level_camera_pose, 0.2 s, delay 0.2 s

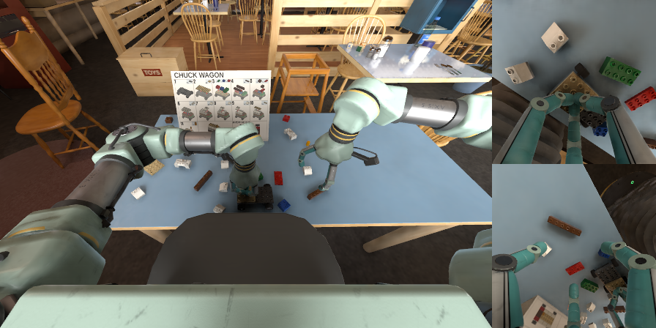R 229 420 301, 0 100 0, -91 0 -41, 93, tips 0 -54 146, 47 27 146, -48 27 147. L -2 505 281, 1 100 1, 24 -1 97, 0, tips 0 7 144, 4 -5 144, -7 -3 145. Base. Head 0 52. Camera 1281, 0 78 62, 100 0 0
R557605325500600500409500459093t500500500i500500500m500500500 L499626320501600501524499597000t500500500i500500500m500500500 B500500500 E500500

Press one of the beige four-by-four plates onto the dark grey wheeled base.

R557605326500600500409500459093t500500501 L499626321501600501524499597000t500496499i495505497m508504496 E501500
